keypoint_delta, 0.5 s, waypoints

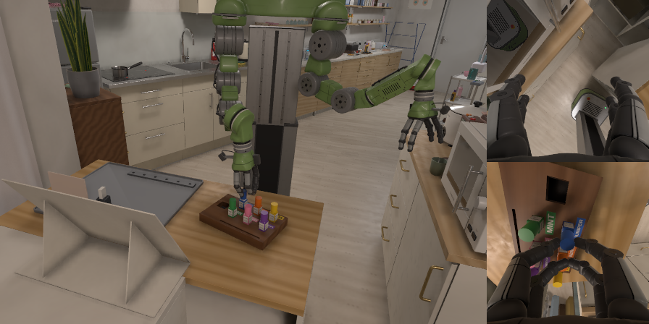R 39 570 960, 16 99 -4, 37 -2 93, 17, tips 18 -17 147, 18 16 146, -18 6 144, -18 -5 144. L 638 419 1071, 14 98 -15, -91 6 -41, 126, tips 18 74 147, 18 -74 147, -18 -74 147, -18 74 147. Base. Camera 672, 2 43 90, 100 -4 0

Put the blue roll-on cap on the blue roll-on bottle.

R500502501484500504492500461t500511496i500483493m500491496r500508496 L500500500500500499500500499 B500500500
